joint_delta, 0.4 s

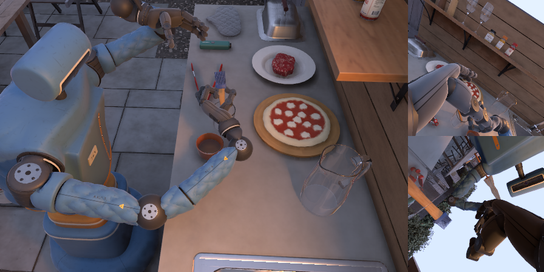R joints 92 12 -64 60 -8 73 -1, 589 85 203, 17 92 35, -99 17 4, 29, tips 17 15 108, 27 78 109, 6 43 74, -13 40 67. L joints 109 36 -34 130 57 -109 133, 497 139 339, 60 -73 -34, -77 -63 0, 96, tips 17 13 122, 29 -106 124, 6 -107 125, -18 -107 121. Torso joints 207. Camera 586 -653 840, -3 64 -77, 100 5 0

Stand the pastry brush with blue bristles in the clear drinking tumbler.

R530532518516512507542501t500500500i500500500m500500500r500500500 L500500499500499500500500
